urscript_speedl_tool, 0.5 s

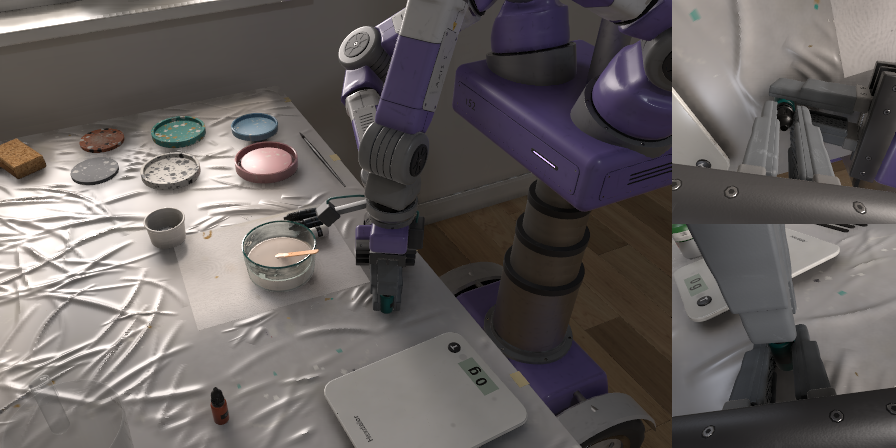R 67 685 688, -3 32 -95, -100 0 3, 19. L 68 645 687, 0 100 0, 14 0 99, 15. Camera 704, -1 62 79, 100 1 0

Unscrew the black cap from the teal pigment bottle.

speedl(in_tool([0.000, 0.000, 0.000, 0.00, 0.00, 0.00]), a=5) # right
rq_move(228) # right
speedl(in_tool([0.001, 0.002, -0.039, 0.00, 0.00, -0.26]), a=5) # left
rq_move(234) # left
